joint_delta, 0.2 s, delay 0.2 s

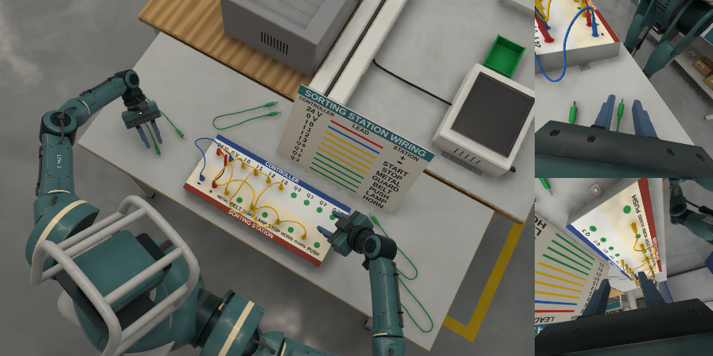R joints 82 81 -94 109 120 -55 -61, 420 -283 222, 17 62 -76, -96 27 0, 49. L joints 67 45 -104 47 137 -92 42, 417 324 60, -47 -61 -64, -80 61 0, 31. Torso joints 475. Base. Camera 110 -253 1511, 25 13 -96, 49 -87 1

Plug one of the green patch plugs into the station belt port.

R500500500500500500500500 L483485503471498500484500
